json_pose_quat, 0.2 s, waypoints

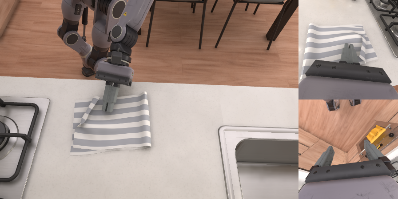R 341 12 605, 0 0 -100, 0 100 0, 94. L 385 708 400, 72 47 -51, 54 -84 0, 3. Camera 533 1007 972, -38 -36 -85, -73 69 3
{"right": {"position": [0.341, 0.012, 0.605], "rotation": [0.000, -0.001, 1.000, 0.001], "gripper": 0.094}, "left": {"position": [0.385, 0.708, 0.400], "rotation": [0.138, -0.834, -0.248, -0.474], "gripper": 0.003}}

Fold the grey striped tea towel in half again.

{"left": {"position": [0.386, 0.706, 0.395], "rotation": [0.133, -0.837, -0.250, -0.468], "gripper": 0.012}}
